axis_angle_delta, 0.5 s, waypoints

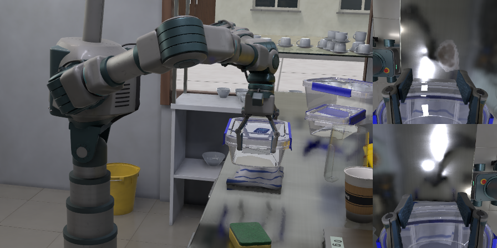R 489 -147 125, -1 -22 -98, -100 0 1, 70. L 490 129 126, 0 24 -97, 100 0 0, 70. Base. Camera 509 -1477 501, -14 96 -24, 99 16 3

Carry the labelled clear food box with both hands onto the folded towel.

right position: 0.0 0.0 -4.7; rotation: 0.54 -0.84 0.00 0.3; gripper: 6.1
left position: 0.1 -0.5 -4.7; rotation: -0.96 -0.25 -0.10 0.3; gripper: 6.1
base: 0.0 0.0 0.0
